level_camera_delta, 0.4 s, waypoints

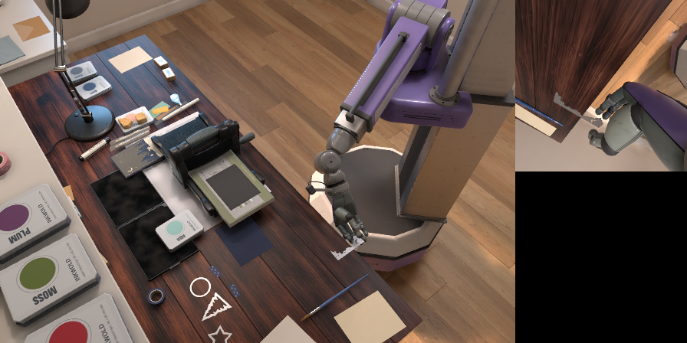R 270 1084 620, 45 0 -89, 1 100 0, 28, tips 15 26 121, 21 69 123, 4 69 123, -12 70 120, -28 72 108. Camera 1084, -1 78 62, 100 1 0

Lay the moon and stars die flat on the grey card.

R497500500500501500498t500502500i500497500m500498500r500495500l500496500
